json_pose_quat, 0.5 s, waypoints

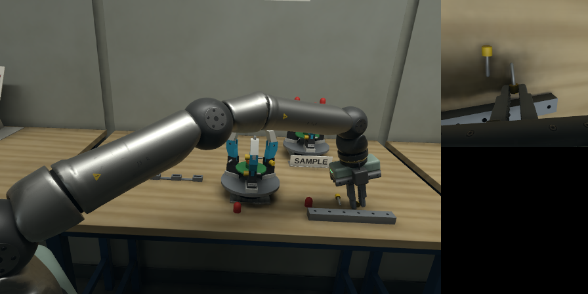R 786 -197 28, 20 -17 -97, 73 -63 26, 13. Base. Camera 19 -498 465, 63 68 -37, 74 -67 3
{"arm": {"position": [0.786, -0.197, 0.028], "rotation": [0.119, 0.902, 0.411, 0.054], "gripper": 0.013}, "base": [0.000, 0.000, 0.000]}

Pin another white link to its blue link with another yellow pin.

{"arm": {"position": [0.756, -0.148, 0.104], "rotation": [0.074, 0.879, 0.467, 0.060], "gripper": 0.000}}
